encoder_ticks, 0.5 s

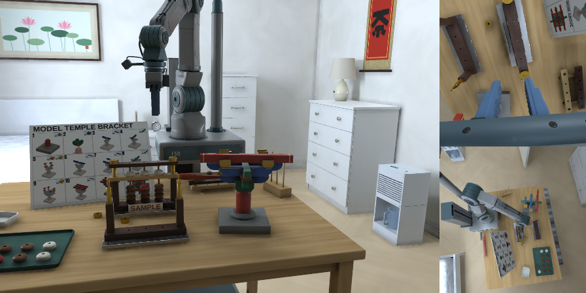R joints -22 5 -49 121 5 55 70, 398 -152 1096, 0 0 -100, -99 15 0, 32. Torso joints 561. Base. Camera 1556 -215 1217, -95 22 -20, 23 97 1
1792,2106,1491,3429,2101,2675,2840,32,561,0,0,2048

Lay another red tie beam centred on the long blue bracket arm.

1876,1989,1411,3492,1985,2684,2716,37,561,0,0,2048
